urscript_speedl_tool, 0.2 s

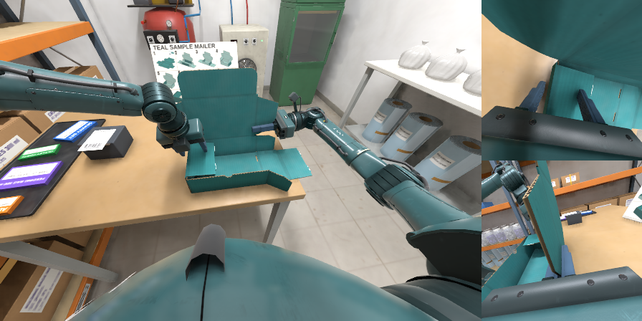R 50 324 467, -98 9 -15, -15 0 99, 2. L -151 346 379, 6 93 36, 98 -12 14, 62. Base. Camera 434, 0 72 69, 100 0 0

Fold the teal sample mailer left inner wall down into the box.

speedl(in_tool([0.000, 0.000, 0.000, 0.00, 0.00, 0.00]), a=5) # right
rq_move(254) # right
speedl(in_tool([-0.033, -0.009, 0.065, 0.33, 0.13, 0.05]), a=5) # left
rq_move(129) # left
set_base([0.000, 0.000, 0.00])
